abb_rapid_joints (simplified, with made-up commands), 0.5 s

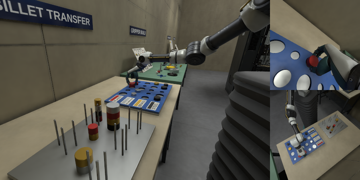R joints 22 50 51 44 -47 1, 438 -696 42, 0 0 -100, 87 -50 0, 38, tips 15 21 124, 23 74 125, 6 73 125, -10 43 56, -22 42 51. Torso joints 457. Base. Camera 463 276 339, -5 -94 -34, -100 4 3
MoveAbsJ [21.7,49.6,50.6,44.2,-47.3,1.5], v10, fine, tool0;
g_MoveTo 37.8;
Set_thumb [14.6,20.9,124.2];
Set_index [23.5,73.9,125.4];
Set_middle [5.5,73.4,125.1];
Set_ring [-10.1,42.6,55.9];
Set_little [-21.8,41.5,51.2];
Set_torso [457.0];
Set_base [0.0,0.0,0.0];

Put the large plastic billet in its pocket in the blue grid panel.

MoveAbsJ [23.1,48.6,47.6,44.2,-45.8,-0.7], v30, fine, tool0;
g_MoveTo 22.8;
Set_thumb [17.6,48.8,116.2];
Set_index [21.7,59.5,122.3];
Set_middle [5.6,60.5,121.1];
Set_ring [-10.4,42.5,56.0];
Set_little [-21.1,40.6,51.8];
Set_base [0.0,0.1,0.0];
